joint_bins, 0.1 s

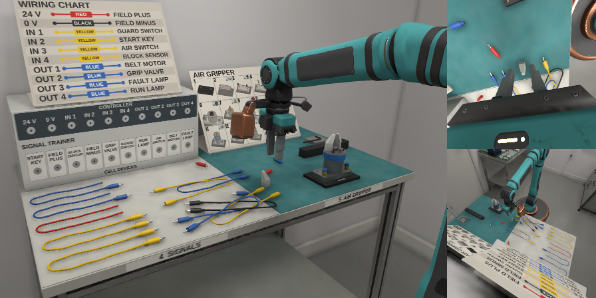R joints -19 -5 110 0 76 -88, 566 173 99, 0 -1 -100, -95 -30 0, 32. Base. Camera -397 497 485, 92 -17 -35, -17 -98 2

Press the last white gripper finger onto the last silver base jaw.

127 129 130 128 126 129 75 128 128 128
